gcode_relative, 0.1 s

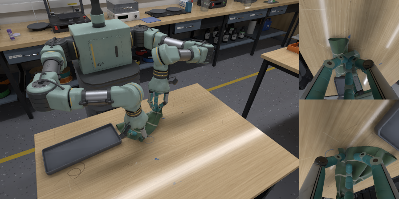R 499 -10 17, -12 18 -98, -99 -9 10, 25, tips 0 -20 146, 18 11 146, -18 10 147. L 449 98 77, 12 -17 -98, 83 56 0, 0, tips 0 7 148, 8 -6 148, -5 -4 148. Base. Camera 1013 -231 628, -70 37 -61, 47 88 0

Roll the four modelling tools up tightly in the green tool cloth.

T1 G91 G1 X0.0 Y0.0 Z0.0 A0.0 B0.0 C0.0 S16.9
T1 M100 (thumb) 0.0 2.2 -0.4
T1 M100 (index) -1.3 -0.7 -0.1
T1 M100 (middle) 2.6 -2.4 0.0
